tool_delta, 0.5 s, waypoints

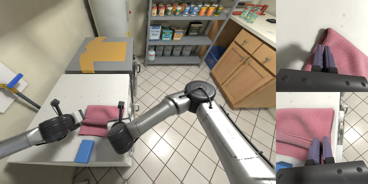R -99 502 197, -23 74 64, 97 11 22, 8. L -310 511 233, -3 76 65, 91 -24 32, 4. Base. Head -12 53. Camera 580, 0 80 60, 100 0 0

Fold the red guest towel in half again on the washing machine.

R464501511499502499501 L470486503500502500498 B500500500
